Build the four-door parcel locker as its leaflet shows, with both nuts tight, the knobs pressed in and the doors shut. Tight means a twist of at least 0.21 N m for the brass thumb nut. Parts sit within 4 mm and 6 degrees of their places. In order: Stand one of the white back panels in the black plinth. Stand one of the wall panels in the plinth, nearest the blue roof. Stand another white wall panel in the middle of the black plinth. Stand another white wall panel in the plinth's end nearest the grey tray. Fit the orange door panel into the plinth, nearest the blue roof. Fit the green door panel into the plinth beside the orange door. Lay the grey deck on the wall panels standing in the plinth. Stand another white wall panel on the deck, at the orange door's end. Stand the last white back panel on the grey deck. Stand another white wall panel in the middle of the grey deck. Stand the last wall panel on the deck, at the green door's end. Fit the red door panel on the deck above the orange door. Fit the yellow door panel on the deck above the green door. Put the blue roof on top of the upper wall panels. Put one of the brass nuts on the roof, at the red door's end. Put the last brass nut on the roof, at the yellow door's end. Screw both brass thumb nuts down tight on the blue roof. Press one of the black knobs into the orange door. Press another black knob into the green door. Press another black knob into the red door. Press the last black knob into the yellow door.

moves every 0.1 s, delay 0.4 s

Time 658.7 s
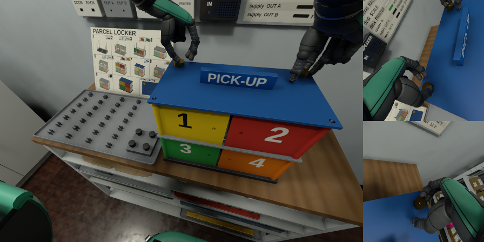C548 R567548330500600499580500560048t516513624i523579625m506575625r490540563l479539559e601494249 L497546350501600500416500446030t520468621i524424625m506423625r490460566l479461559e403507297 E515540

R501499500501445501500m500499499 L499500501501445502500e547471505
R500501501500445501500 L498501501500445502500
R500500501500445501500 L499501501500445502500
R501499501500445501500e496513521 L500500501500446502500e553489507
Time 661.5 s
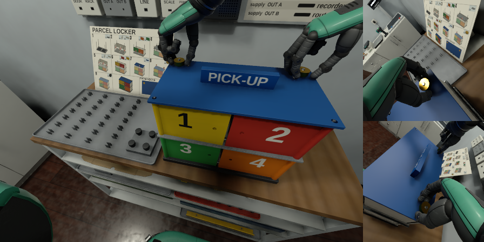C548 R568548328501600500407501538024t515528624i524564625m507571626r490540566l478539559e615515244 L497548349500600500586500449027t515471625i524430626m506429625r490460566l479461560e443488299 E515540

R503500500500519500500t500503500i499495500 L501500500500517500500t503467485i498516495m499516494l501500497
R503500500500518499500t500503500i499494500m499497499 L500500501500517500500t501471488i498514496m500514495r500500497
R503500501500520499500t500503500i499493499m499497499e499492495 L500500501500518500500t500469486i498515495m500515494r500500497l501499498
R504501501500532499500t500503500i499493499m499498499 L501500501499529500500l500500498e472510495
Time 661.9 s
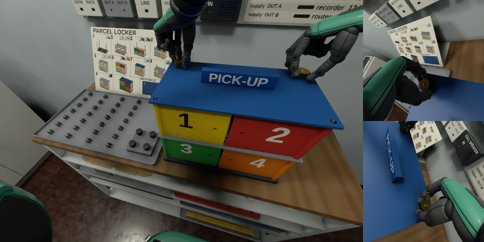C548 R568548329500600500443500582019t515533624i524560625m507576626r490540566l478539559e619513235 L498548349500600501545501411024t516470625i524431625m506430625r490460566l479461559e429488298 E515540

R504502500500546500500t500503500 L501500501499543500500t497469486r500500497l500500498
R505501500500554499500t500503500m500498499e485474511 L502500501500551499500m502513495r500500497l500500498
R507502501500556499500t500503500m500498499e478471520 L501500501500553499500t495472487i498513496m502514495l500499498
R509502501499557499500t500504500m500498499e472470526 L501500502500553500500t492473487r500499497l500499498
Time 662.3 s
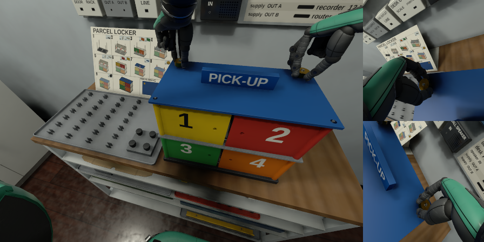C548 R568548329500600500466500594015t515536624i525557627m507577626r490540566l478539559e618511233 L497548349500600501522501402019t520467624i524434625m505432624r490460562l479461556e422491297 E515540

R511502501499558499500i499500500m499498499e467474532 L501500502500553500500t490475488m501515494l500499498
R512501500499558499500t501506497i499499499m499493498e464478534 L501499503500552500500t487478489i498509497
R513501499499558499500t503517492i497495498m499487497r500500497l500500498e463484534 L500499503500552500500t486481490r499499499l500499499
R513501498499558499500t505528486i497492496m499482496l501500497e464491533 L500498503500553500500t493479490i498511497m500515495
